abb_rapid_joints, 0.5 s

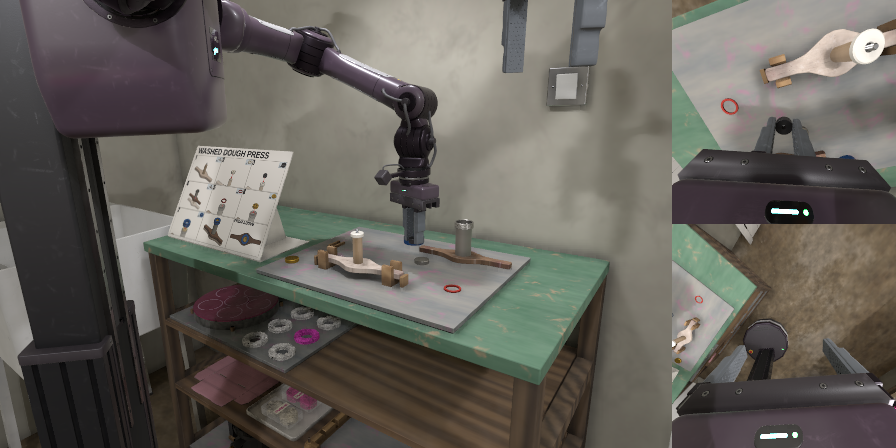R joints -31 142 40 104 -73 40 142, 474 -253 1277, 0 0 -100, 0 -100 0, 110. L joints 79 44 -106 86 -66 -7 155, 494 244 940, 1 0 -100, -39 92 0, 23. Torso joints 891. Camera 211 -698 1253, 11 95 -27, 99 -13 -4
T_ROB_R: MoveAbsJ [-30.7,142.5,39.7,104.2,-72.8,40.3,142.4], vmax, fine, tool0;
T_ROB_R: g_MoveTo 110.0;
T_ROB_L: MoveAbsJ [79.3,43.6,-106.2,85.9,-65.6,-6.5,154.8], vmax, fine, tool0;
T_ROB_L: g_MoveTo 22.9;
Set_torso [891.4];

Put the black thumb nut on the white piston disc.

T_ROB_R: MoveAbsJ [-30.8,142.6,39.6,104.0,-72.8,40.3,142.3], vmax, fine, tool0;
T_ROB_L: MoveAbsJ [83.7,62.0,-107.1,113.9,-70.0,-12.0,155.6], vmax, fine, tool0;
T_ROB_L: g_MoveTo 0.9;
